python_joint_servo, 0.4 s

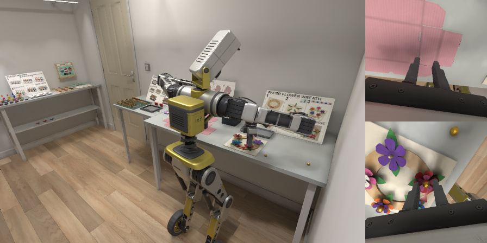R joints 69 55 -90 135 -111 86 -53, 290 -174 46, 0 0 -100, -72 -69 0, 28. L joints 106 70 -113 136 88 -81 68, 306 248 118, 0 0 -100, 6 -100 0, 27. Torso joints 395. Base. Camera -697 -687 672, 60 69 -40, 74 -67 -4
right.servo_j([1.204, 0.956, -1.576, 2.349, -1.932, 1.504, -0.930])
right.gripper.move(0.028)
left.servo_j([1.845, 1.222, -1.964, 2.367, 1.537, -1.413, 1.188])
left.gripper.move(0.027)
torso.move(0.395)
base.move(0.000, 0.000, 0.000)

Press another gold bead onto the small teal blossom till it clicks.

right.servo_j([1.238, 1.083, -1.538, 2.341, -1.862, 1.493, -1.069])
left.servo_j([1.845, 1.221, -1.964, 2.367, 1.537, -1.413, 1.189])
